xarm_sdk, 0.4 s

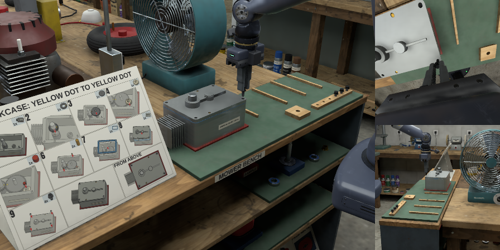R 506 3 151, 0 0 -100, -22 -97 0, 12. Base. Camera -48 1046 653, 52 -71 -48, -81 -59 0
arm.set_servo_cartesian([505.8, 3.0, 151.1, 180.0, -0.1, -12.8])
arm.set_gripper_position(92)
base.move(0.0, 0.0, 0.0)

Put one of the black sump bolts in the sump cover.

arm.set_servo_cartesian([504.9, 2.3, 147.7, 180.0, -0.1, -12.8])
arm.set_gripper_position(1)
base.move(0.0, 0.1, 0.0)
